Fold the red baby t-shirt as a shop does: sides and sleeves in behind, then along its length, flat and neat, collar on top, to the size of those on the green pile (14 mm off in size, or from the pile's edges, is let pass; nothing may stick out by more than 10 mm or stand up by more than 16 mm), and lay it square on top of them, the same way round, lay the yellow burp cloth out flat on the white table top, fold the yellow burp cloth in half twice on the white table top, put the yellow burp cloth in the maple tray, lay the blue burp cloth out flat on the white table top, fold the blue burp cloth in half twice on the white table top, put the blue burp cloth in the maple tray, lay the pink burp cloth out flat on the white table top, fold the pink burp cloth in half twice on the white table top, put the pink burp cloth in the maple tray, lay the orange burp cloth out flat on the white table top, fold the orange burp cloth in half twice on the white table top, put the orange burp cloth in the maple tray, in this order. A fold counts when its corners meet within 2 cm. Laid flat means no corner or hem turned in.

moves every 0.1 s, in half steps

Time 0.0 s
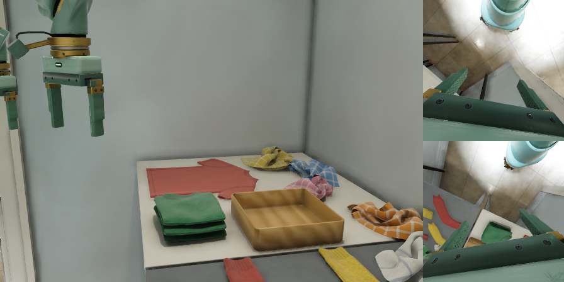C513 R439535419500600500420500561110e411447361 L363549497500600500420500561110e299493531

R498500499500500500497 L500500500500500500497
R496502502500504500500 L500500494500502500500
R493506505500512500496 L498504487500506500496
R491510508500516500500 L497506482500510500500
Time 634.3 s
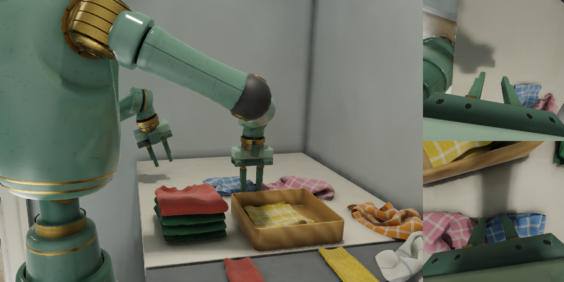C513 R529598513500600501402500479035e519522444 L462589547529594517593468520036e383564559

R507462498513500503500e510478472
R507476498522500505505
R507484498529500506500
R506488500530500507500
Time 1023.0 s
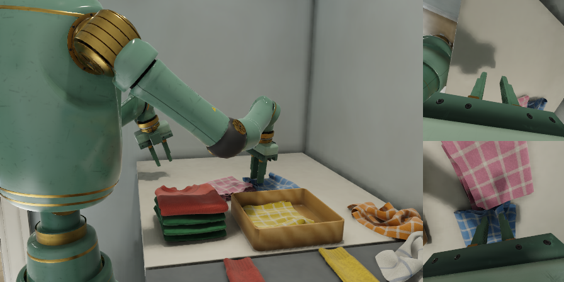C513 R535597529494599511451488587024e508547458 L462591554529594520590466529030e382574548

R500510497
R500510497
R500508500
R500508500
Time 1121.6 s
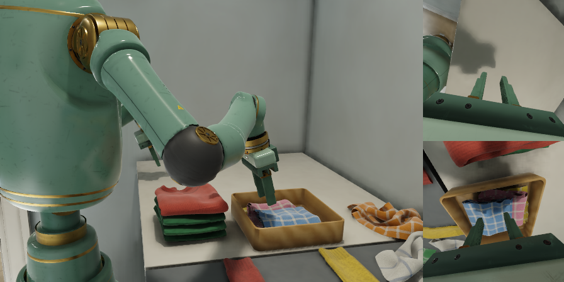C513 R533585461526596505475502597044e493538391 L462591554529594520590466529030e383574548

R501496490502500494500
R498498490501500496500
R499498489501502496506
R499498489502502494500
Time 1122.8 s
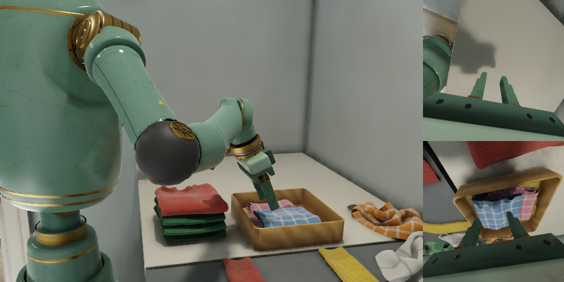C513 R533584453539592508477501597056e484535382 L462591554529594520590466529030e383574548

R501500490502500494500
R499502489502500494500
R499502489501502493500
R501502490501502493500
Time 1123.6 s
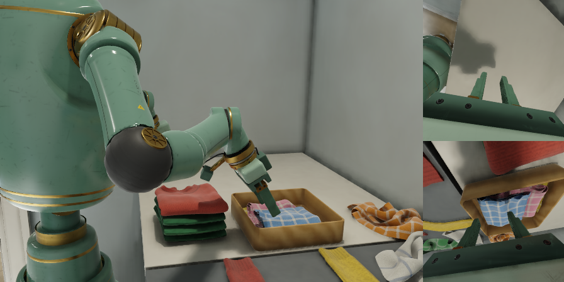C513 R533585449549587511478500598060e474536378 L462591554529594520590466529030e383574548

R499504492501502493500
R499502492501500493500
hold
R498500499
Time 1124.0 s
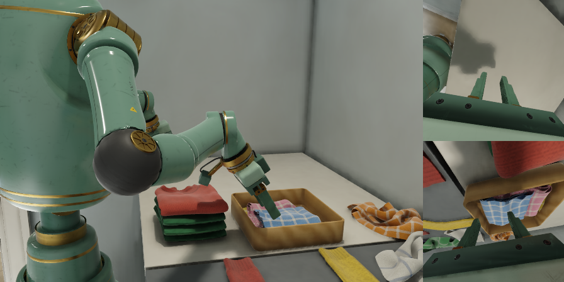C513 R533585448552585511478501598060e471537378 L462591554529594520590466529030e383574548

hold
hold
hold
R500498500499494502500
R502498501495488503496
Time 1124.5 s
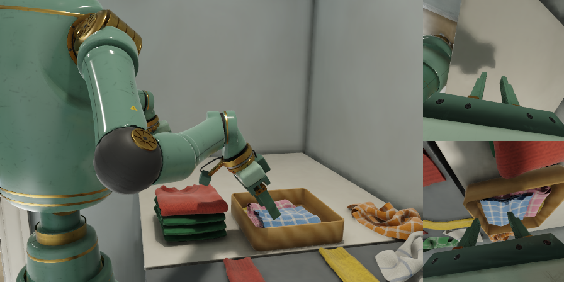C513 R533585448551585512475501597059e471536377 L462591554529594520590466529030e383574548

R502498501493484505500
R502496501493482505500
R501496498493482505500
R503496500492480506494
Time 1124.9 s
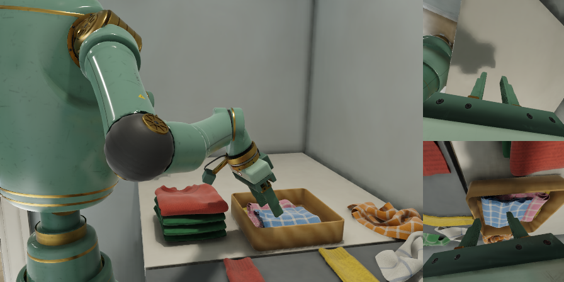C513 R534585448547587513464505593056e475531376 L462591554529594520590466529030e383574548

R503498500491478508500
R503498500491476508500
R503498500491476508500
R501498498489474507493
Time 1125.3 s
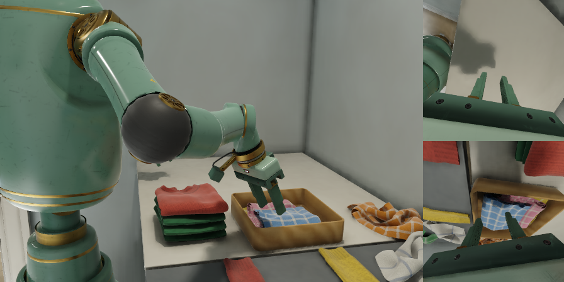C513 R534585448539591515447509585050e481524375 L462591554529594520590466529030e383574548

R501498498489474507500
R501498498491474508496
R501498498489472509500
R501498498488472508497
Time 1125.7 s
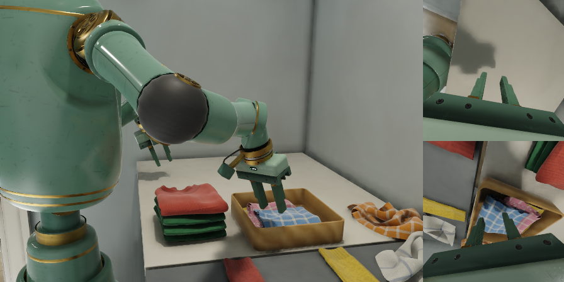C513 R535584447530594514430511571039e487518376 L462591554529594520590466529030e383574548

R500498500488472508500
R501498498489470507500
R501498498492470506500
R498500499493470505500
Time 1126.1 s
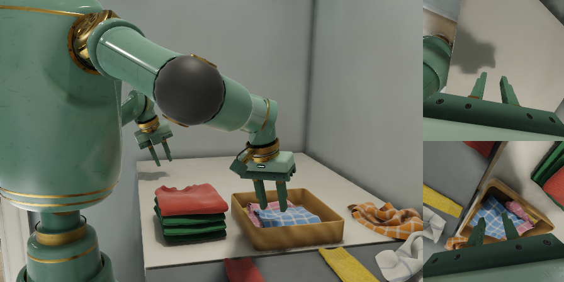C513 R535584447521597513414512550036e492512377 L462591554529594520590466529030e383574548

R498500499493468502500
R498500496493468502495
R498502496495470503500
R500504497496472502500
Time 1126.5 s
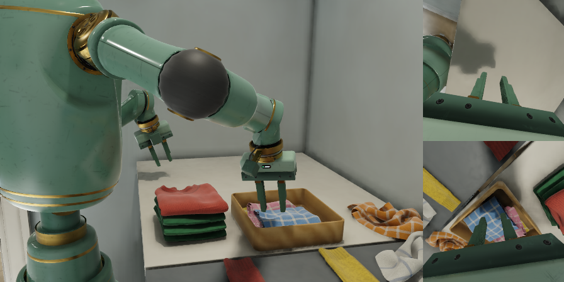C513 R535585446516598513404512527031e494510378 L462591554529594520590466529030e383574548

R500504497496472502500
R497504497496472502500
R495506496496474502500
R495506496496474502500
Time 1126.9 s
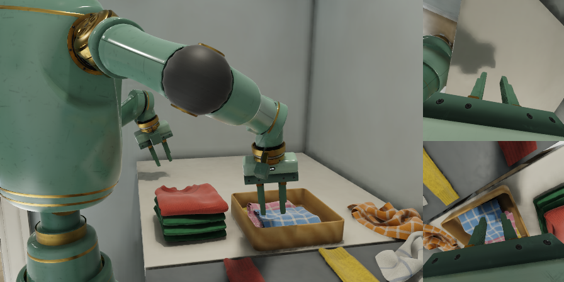C513 R534586446512598513401511506031e495508379 L462591554529594520590466529030e383574548

R498506496494476500500
R500506497496478502496
R498508499497484503500
R497508497499488502500
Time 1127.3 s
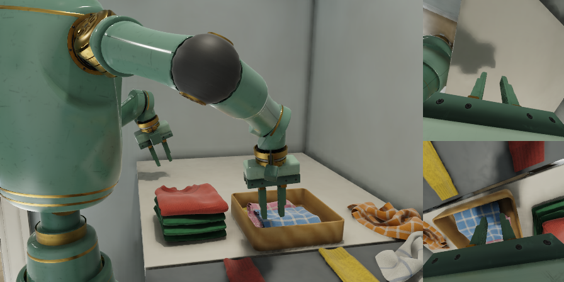C513 R534588445509599511401510490027e498505380 L462591554529594520590466529030e383574548

R497510497500488500500
R497510497500490500500
R500510497
R498510499499496502500
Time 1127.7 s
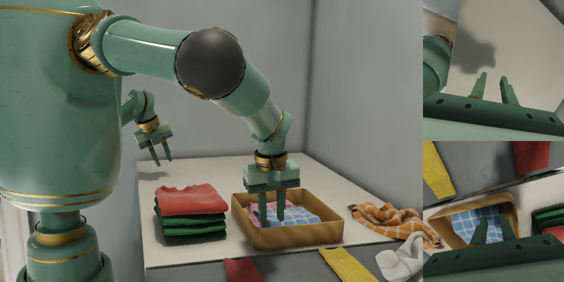C513 R534590445508599512402510484027e499503381 L462591554529594520590466529030e383574548

R497510500499496502500e521466518
R498510499500496500500e515480513
R498512499500496500500e511484512
R497510497500496500500e512484513
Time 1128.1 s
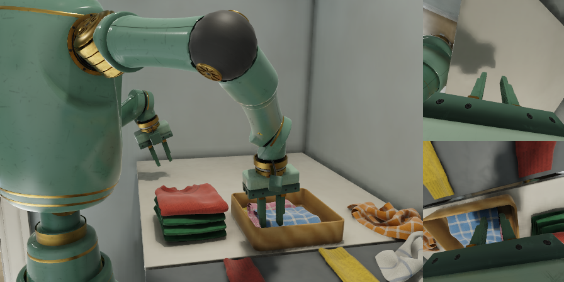C513 R533593444507599511402509481027e504497384 L462591554529594520590466529030e383574548

R498510499502496501500
hold
R497502500500500500500
hold
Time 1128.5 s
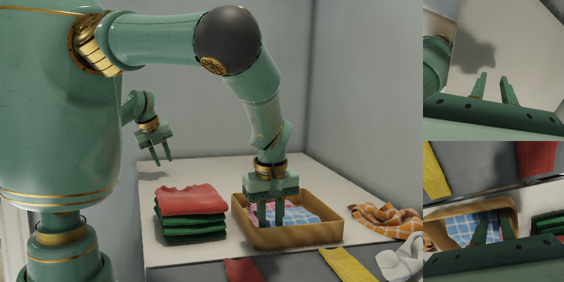C513 R533594444507599512403509480027e505495386 L462591554529594520590466529030e382574548

R500498500
hold
hold
R500504500
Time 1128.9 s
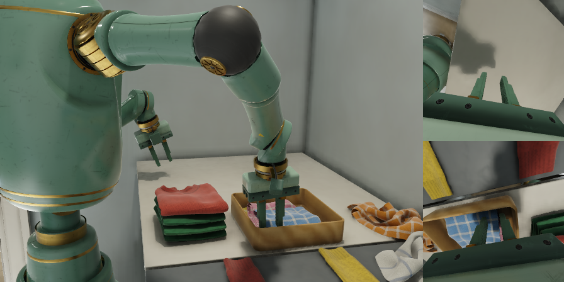C513 R533594444507599512402509480027e505495386 L462591554529594520590466529030e383574548

R500508500
R502510501
R502510501
R499510502499498502500
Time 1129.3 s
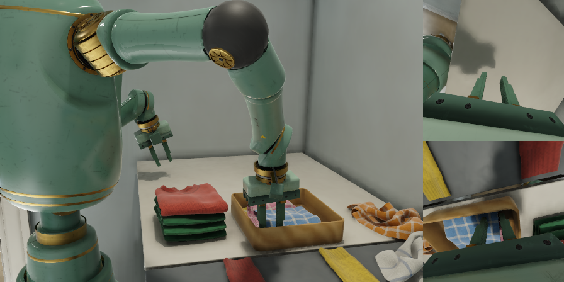C513 R533596444507599512403509480027e508493389 L462591554529594520590466529030e383574548

R497510500
R498510499
R500510500
R500510500
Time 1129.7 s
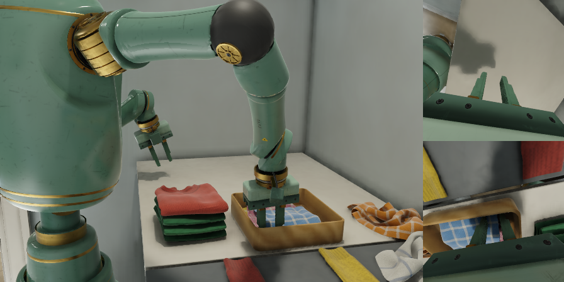C513 R533599444506599511403508479027e510492392 L462591554529594520590466529030e383574548

R500512500
R500510500
R500510500
R499508502
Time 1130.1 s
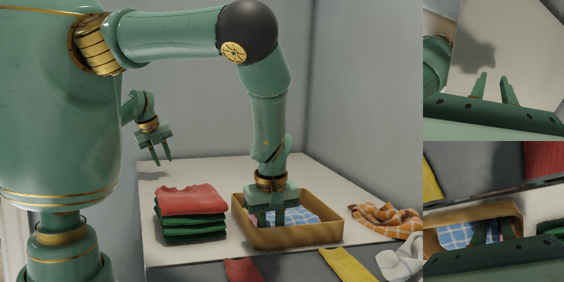C513 R533601445506599511403508479027e512492394 L462591554529594520590466529030e383574548

R500498500
hold
R498502499
hold
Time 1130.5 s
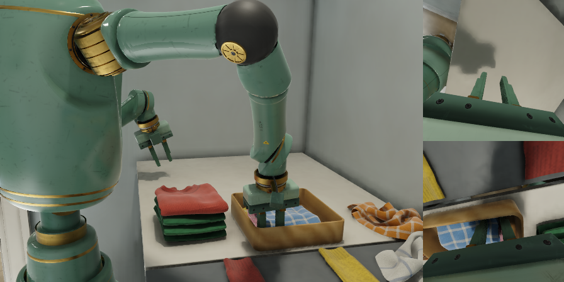C513 R533601445506599511403508479028e512492394 L462591554529594520590466529030e383574548

hold
hold
R500500500500500500495
R503500500500500500491
R504500501
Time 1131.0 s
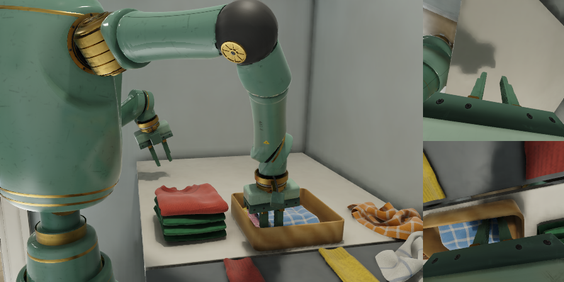C513 R534601445506599512403508479019e512492394 L462591554529594520590466529030e383574548

R504500501500500500494
R506500502
R507500501500500500496
R507500501
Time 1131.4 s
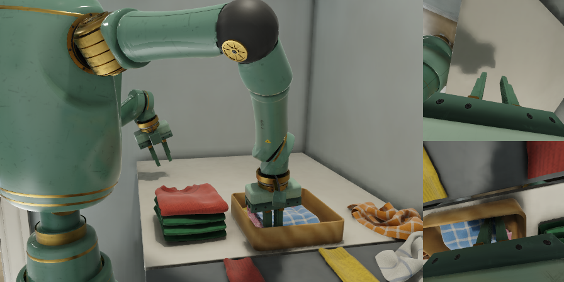C513 R535601445506599512403508479010e513492395 L462591554530594520590466529030e383574548

R509502502500500500497
hold
R506502502
hold
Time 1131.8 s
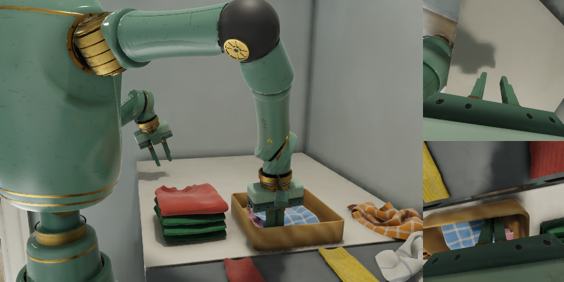C513 R536600445506599511403508479006e513491396 L462591554530594520590466529030e383574548

hold
hold
hold
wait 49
R500496500
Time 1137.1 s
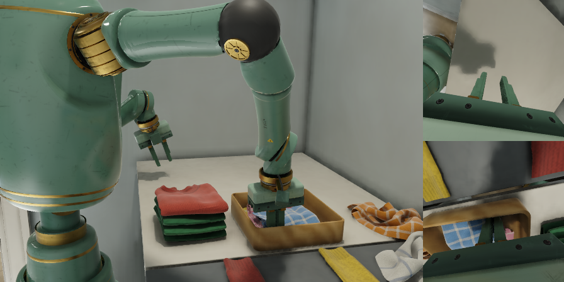C513 R536600445506599512403508479006e513491396 L462591554529594520590466529030e383574548

R499488502501500498500
R497484503501500498495
R496480502501500498500
R496478502501500498500
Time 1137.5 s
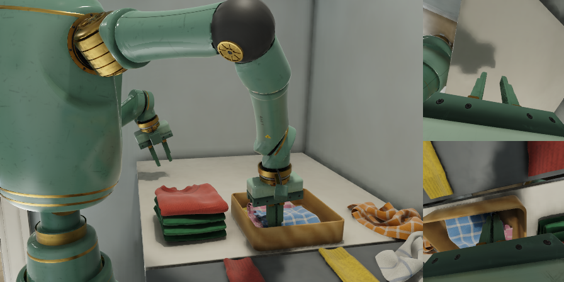C513 R536597446507599513403510479003e511491392 L462591554529594520590466529030e383574548

R499476504504500498500
R500476506507500498500
R498474509508500499500
R497474513510500501500
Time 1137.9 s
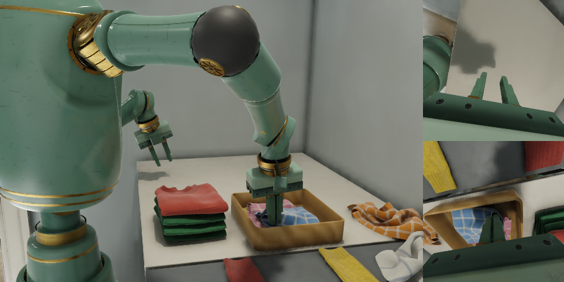C513 R536591447508598518403512479003e504496385 L462591554529594519590466529030e383574548

R497474516510498501500
R496476517510498501500
R497478516508500499500
R498480514508500499500
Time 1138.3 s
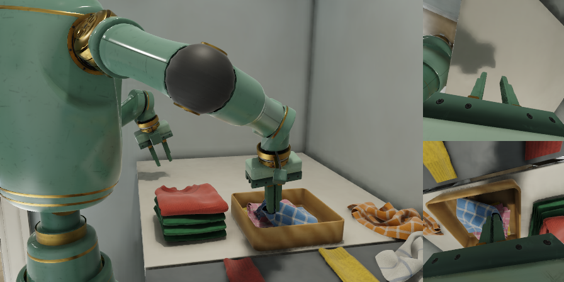C513 R535586451507597525403513479003e496508379 L462591554529594520590466529030e383574548

R498484514511498499500
R498486514510498498500
R500486513508500499500
R500488513507500501500
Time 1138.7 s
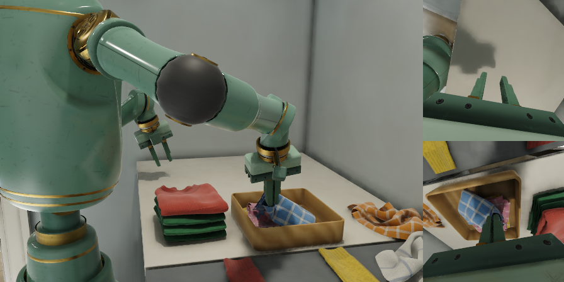C513 R535583453508595531403515479003e493511378 L462591554529594520590466529030e383574548

R498490512506500500500
R499494507
hold
hold
hold
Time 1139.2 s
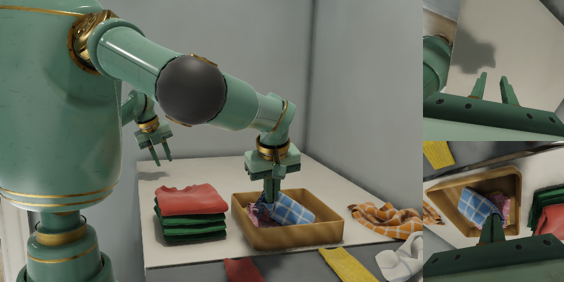C513 R535582455508594533403515480003e493512378 L462591554529594520590466529030e383574548

R500498500503508500500
R499498502506516500500
R499498502507522498500
R500498500507526498500
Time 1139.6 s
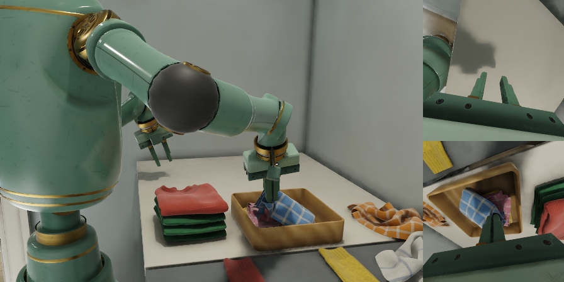C513 R535582455512593536402516491003e490515377 L462591554529594520590466529030e383574548

R500498500508528499500
R502498501508530499500
R502498501508530499500
R502498501508528499500
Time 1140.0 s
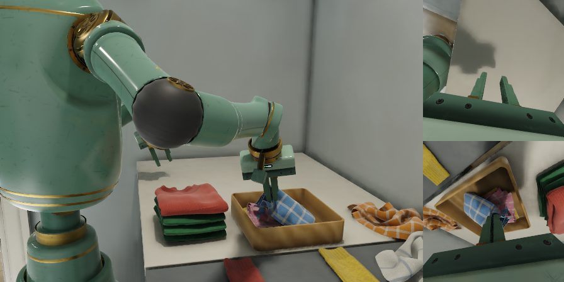C513 R535581455520590538402516514003e485520375 L462591554529594520590466529030e383574548

R502498501507524501500
R502498501506518500500
R499498502503510500500
hold
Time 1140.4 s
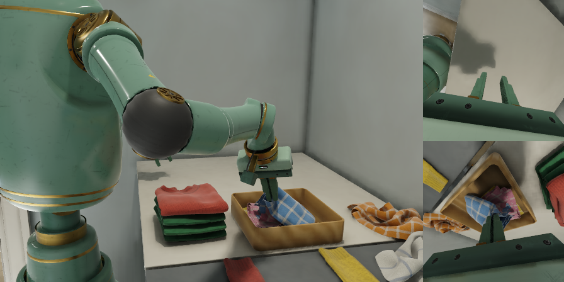C513 R535581456526589538405515527003e482522375 L462591554529594520590466529030e383574548

hold
hold
R499502492499502502500
R499506483497502503500
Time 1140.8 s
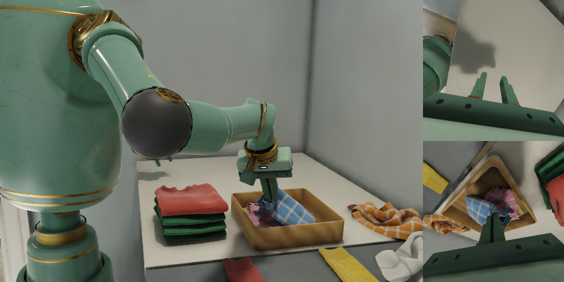C513 R535581455525589538405515528003e482522375 L462591554529594520590466529030e383574548

R497510479495502503500
R495510478493502505500
R497512479492500506500
R496514481490498505500
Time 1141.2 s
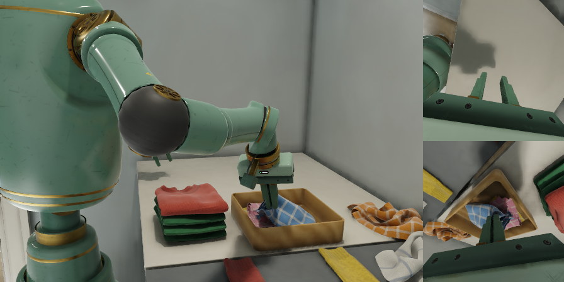C513 R534584450521592532405513528003e481521374 L462591554529594520590466529030e383574548

R497516482490498505500
R499516483490496505500
R498514487493496505500
R498510490495498503500
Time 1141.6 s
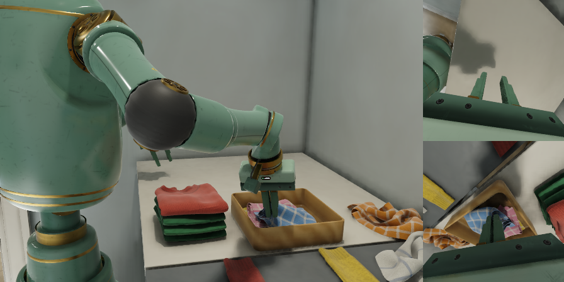C513 R534588446517595527404511524003e483519374 L462591554529594520590466529030e383574548

R500506494496500502500
hold
hold
hold
hold
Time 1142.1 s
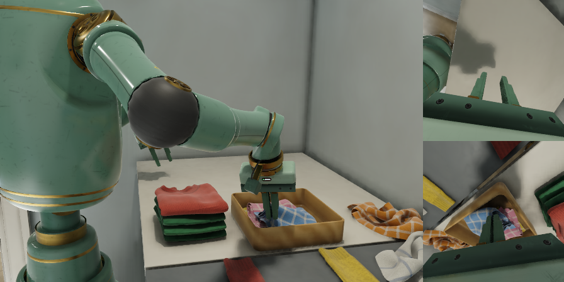C513 R534588446517595526404510524003e484519375 L462591554529594520590466529030e383574548

R498504499497494503500
R497510497493488505500
R497516495491482508500
R497518495491480508500
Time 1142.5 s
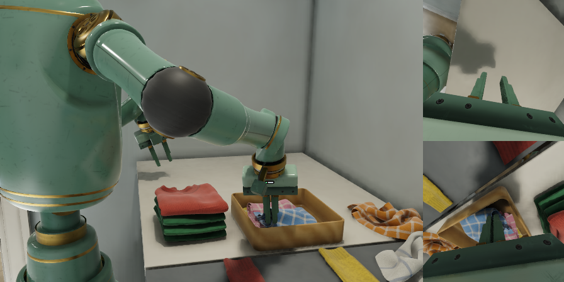C513 R534591445510597522401507513003e488515376 L462591554529594520590466529030e383574548

R495518496488478508500
R497520495488478508500e546464523
R499520492488478508500
R498518493489478507500
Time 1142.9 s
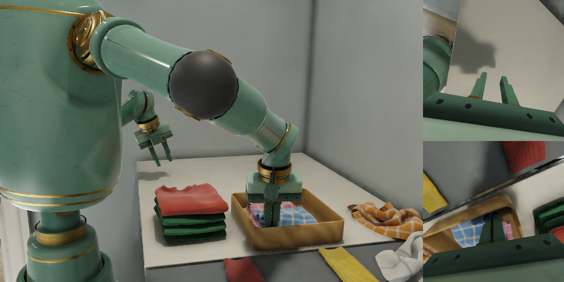C513 R533596444501599514400502496003e497510380 L462591554529594520590466529030e382574548

R498516496492482506500
R497514497492486506500
R498508499495490503500
hold
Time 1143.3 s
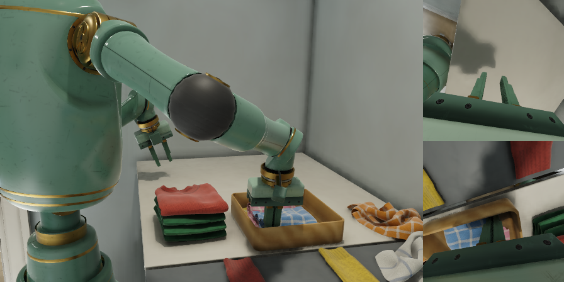C513 R533598443497599510401498487003e496518382 L462591554529594520590466529030e383574548

hold
R498498499500500500515
R496498499500500503510
R494496500499500504500
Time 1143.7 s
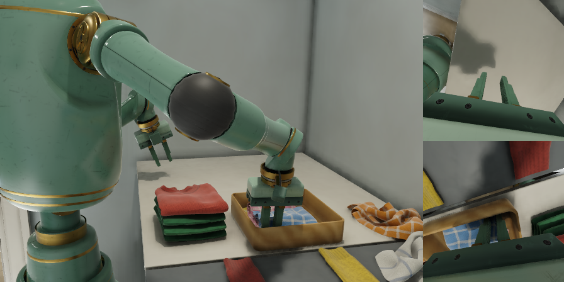C513 R532598443495599510401497487013e496518382 L462591554529594520590466529030e382574548

R494496500499500504500
R493496499500500506504
R494498498499500504500
hold
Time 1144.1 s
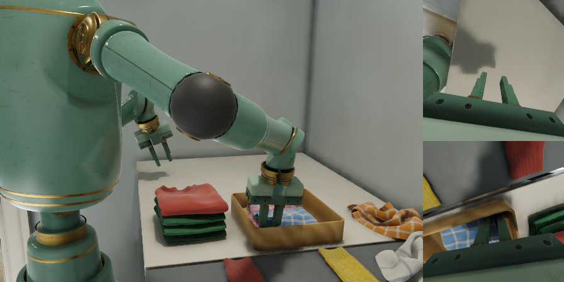C513 R531598443492599509401494487017e497518383 L462591554529594520590466529030e382574548

hold
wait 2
R496486499
R491474498500502500500
R494466498501506498500
